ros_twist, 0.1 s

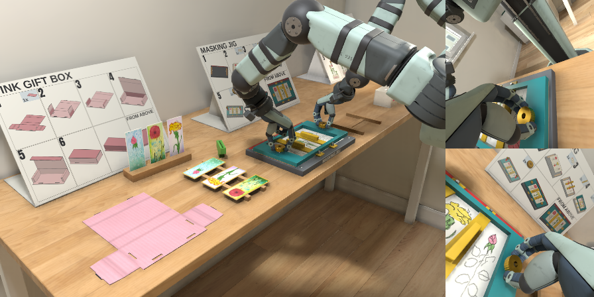R 475 -120 48, 0 1 -100, 97 -26 0, 22, tips 13 22 104, 21 56 105, 5 56 105, -8 35 47. L 477 118 47, 0 -1 -100, 71 70 0, 22, tips 14 -22 104, 20 -57 105, 5 -56 105, -8 -36 47. Base. Camera -112 981 531, 62 -66 -43, -73 -68 0

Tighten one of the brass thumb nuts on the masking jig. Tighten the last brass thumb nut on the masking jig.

right_twist: {linear: {x: 0.004, y: -0.004, z: -0.001}, angular: {x: 0.03, y: -0.02, z: -2.04}}
right_gripper: {position: 0.007}
right_thumb: {thumb_x: 0.000, thumb_y: 0.000, thumb_z: 0.000}
right_index: {index_x: 0.000, index_y: 0.000, index_z: 0.000}
right_middle: {middle_x: 0.000, middle_y: 0.000, middle_z: 0.000}
right_ring: {ring_x: 0.000, ring_y: 0.000, ring_z: 0.000}
left_twist: {linear: {x: 0.000, y: 0.000, z: 0.000}, angular: {x: -0.05, y: 0.01, z: -2.01}}
left_gripper: {position: 0.007}
left_thumb: {thumb_x: 0.000, thumb_y: 0.000, thumb_z: 0.000}
left_index: {index_x: 0.000, index_y: 0.000, index_z: 0.000}
left_middle: {middle_x: 0.000, middle_y: 0.000, middle_z: 0.000}
left_ring: {ring_x: 0.000, ring_y: 0.000, ring_z: 0.000}
cmd_vel: {linear: {x: 0.000, y: 0.000}, angular: {z: 0.00}}
